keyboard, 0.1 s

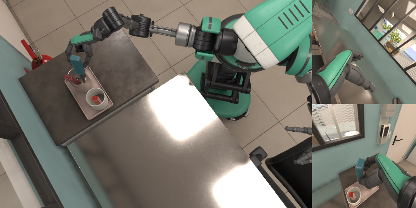R -298 881 397, -24 77 -59, -96 -9 27, 29, tips 15 25 124, 23 70 125, 6 69 125, -10 43 56, -22 42 51. L 481 913 93, -97 18 -17, -18 -2 98, 96, tips 15 12 123, 21 -106 124, 4 -106 125, -13 -107 122, -28 -104 102. Camera 1194, -1 97 26, 100 1 0

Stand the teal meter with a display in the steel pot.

R> a15 f5 w15 e1 l1 x15
